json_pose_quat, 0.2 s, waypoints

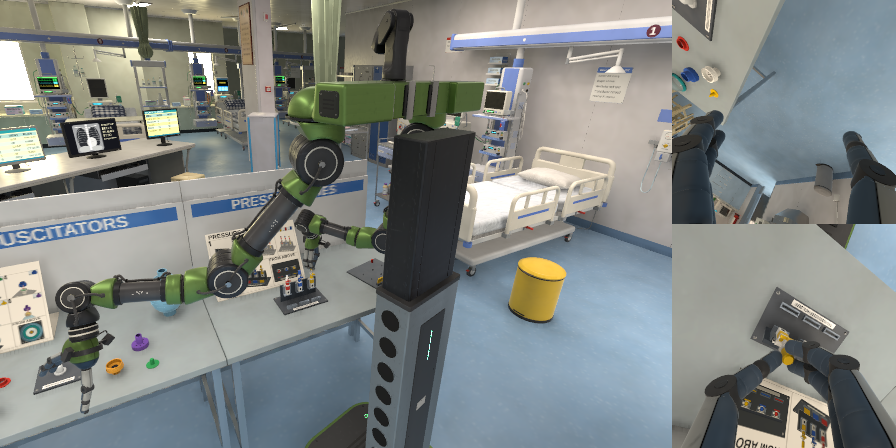R 485 -90 919, -6 9 -99, -37 92 11, 3, tips 0 -10 145, 12 10 146, -12 10 146. L 320 820 987, 18 44 -88, -89 -30 -34, 126, tips 0 75 145, 12 -73 147, -12 -73 147. Base. Camera -603 794 1717, 67 -63 -39, -68 -73 2
{"right": {"position": [0.485, -0.090, 0.919], "rotation": [0.018, 0.192, -0.980, -0.050], "gripper": 0.003, "thumb": [0.000, -0.010, 0.145], "index": [0.012, 0.010, 0.146], "middle": [-0.012, 0.010, 0.146]}, "left": {"position": [0.320, 0.820, 0.987], "rotation": [0.242, -0.803, 0.542, 0.049], "gripper": 0.126, "thumb": [0.000, 0.075, 0.145], "index": [0.012, -0.073, 0.147], "middle": [-0.012, -0.073, 0.147]}, "base": [0.000, 0.000, 0.000]}

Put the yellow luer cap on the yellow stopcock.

{"right": {"position": [0.485, -0.090, 0.914], "rotation": [0.018, 0.192, -0.980, -0.051], "gripper": 0.000, "thumb": [0.000, -0.009, 0.144], "index": [0.012, 0.009, 0.146], "middle": [-0.012, 0.007, 0.145]}}
